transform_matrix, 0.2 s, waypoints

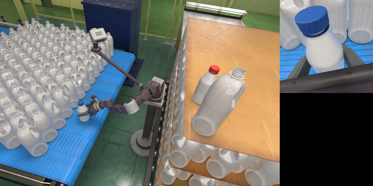R 363 -515 904, 15 -85 -50, -98 -17 0, 69. Camera 998 10 1862, -71 -10 -70, -23 97 9
matrix: 0.084 -0.985 0.152 0.363 -0.495 -0.174 -0.851 -0.515 0.865 -0.004 -0.502 0.904; gripper: 0.069

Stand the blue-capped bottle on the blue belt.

matrix: 0.089 -0.984 0.152 0.362 -0.494 -0.176 -0.851 -0.514 0.865 0.001 -0.502 0.889; gripper: 0.063
